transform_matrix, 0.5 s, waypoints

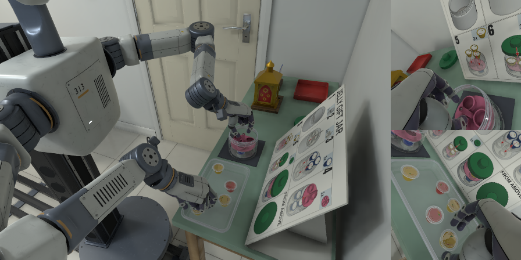R 445 -146 48, 2 1 -100, 95 30 2, 43, tips 15 18 124, 23 76 125, 6 76 125, -10 40 66, -22 39 59. L 552 133 88, 16 6 -99, -85 -50 -17, 13, tips 15 -27 124, 15 -67 126, 6 -43 74, -10 -40 66, -21 -39 60. Base. Camera 567 -510 602, -22 76 -61, 97 22 -8
right matrix: -0.300 0.954 0.019 0.445 0.954 0.300 0.008 -0.146 0.002 0.021 -1.000 0.048; gripper: 0.043; thumb: 0.015 0.018 0.124; index: 0.023 0.076 0.125; middle: 0.006 0.076 0.125; ring: -0.010 0.040 0.066; little: -0.022 0.039 0.059
left matrix: 0.508 -0.847 0.156 0.552 -0.861 -0.505 0.063 0.133 0.026 -0.166 -0.986 0.088; gripper: 0.013; thumb: 0.015 -0.027 0.124; index: 0.015 -0.067 0.126; middle: 0.006 -0.043 0.074; ring: -0.010 -0.040 0.066; little: -0.021 -0.039 0.060
base: 0.000 0.000 0.000

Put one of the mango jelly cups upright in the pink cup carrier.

right matrix: -0.300 0.954 0.020 0.445 0.954 0.300 0.008 -0.146 0.001 0.021 -1.000 0.048; thumb: 0.015 0.017 0.124; index: 0.023 0.075 0.125; ring: -0.010 0.041 0.066
left matrix: 0.315 -0.943 0.108 0.570 -0.949 -0.315 0.025 0.160 0.010 -0.111 -0.994 0.131; gripper: 0.012; index: 0.015 -0.066 0.126; ring: -0.010 -0.041 0.066
